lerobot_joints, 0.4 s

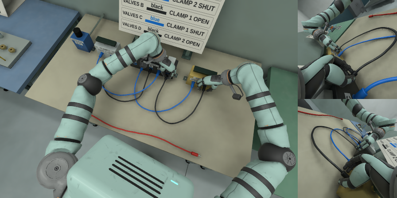R joints 93 58 -61 71 146 -91 -30, 621 -165 44, 0 0 -100, 2 100 0, 25, tips 13 21 104, 20 58 105, 5 58 105. L joints 97 36 -53 61 133 -94 -20, 629 24 49, 0 0 -100, 2 100 0, 6, tips 16 -30 104, 21 -48 106, 5 -48 105. Torso joints 128. Base. Camera 245 -18 687, 35 12 -93, 33 -94 0
{"right_j1.pos": 93.4, "right_j2.pos": 57.6, "right_j3.pos": -60.6, "right_j4.pos": 70.9, "right_j5.pos": 145.5, "right_j6.pos": -91.3, "right_j7.pos": -29.7, "right_grip.pos": 31, "right_thumb_x.pos": 13.0, "right_thumb_y.pos": 20.5, "right_thumb_z.pos": 104.5, "right_index_x.pos": 20.3, "right_index_y.pos": 58.0, "right_index_z.pos": 105.1, "right_middle_x.pos": 5.4, "right_middle_y.pos": 58.3, "right_middle_z.pos": 104.9, "left_j1.pos": 96.7, "left_j2.pos": 36.1, "left_j3.pos": -52.9, "left_j4.pos": 60.9, "left_j5.pos": 132.8, "left_j6.pos": -93.5, "left_j7.pos": -20.2, "left_grip.pos": 7, "left_thumb_x.pos": 15.9, "left_thumb_y.pos": -29.6, "left_thumb_z.pos": 104.0, "left_index_x.pos": 21.3, "left_index_y.pos": -48.0, "left_index_z.pos": 105.6, "left_middle_x.pos": 4.9, "left_middle_y.pos": -48.4, "left_middle_z.pos": 105.2, "t1.pos": 127.5, "forward.pos": 0.0, "left.pos": 0.0, "turn_left.pos": 0.0}

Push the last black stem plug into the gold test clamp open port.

{"right_j1.pos": 93.5, "right_j2.pos": 57.6, "right_j3.pos": -60.6, "right_j4.pos": 70.8, "right_j5.pos": 145.5, "right_j6.pos": -91.4, "right_j7.pos": -29.6, "right_grip.pos": 31, "right_thumb_x.pos": 12.8, "right_thumb_y.pos": 20.6, "right_thumb_z.pos": 104.5, "right_index_x.pos": 19.4, "right_index_y.pos": 58.7, "right_index_z.pos": 104.9, "right_middle_x.pos": 6.0, "right_middle_y.pos": 58.6, "right_middle_z.pos": 105.2, "left_j1.pos": 96.3, "left_j2.pos": 36.6, "left_j3.pos": -53.0, "left_j4.pos": 62.4, "left_j5.pos": 132.2, "left_j6.pos": -93.0, "left_j7.pos": -19.6, "left_grip.pos": 6, "left_thumb_x.pos": 15.9, "left_thumb_y.pos": -29.5, "left_thumb_z.pos": 104.1, "left_index_x.pos": 21.3, "left_index_y.pos": -48.0, "left_index_z.pos": 105.6, "left_middle_x.pos": 4.9, "left_middle_y.pos": -48.4, "left_middle_z.pos": 105.1, "t1.pos": 127.2, "forward.pos": 0.1, "left.pos": 0.0, "turn_left.pos": 0.0}
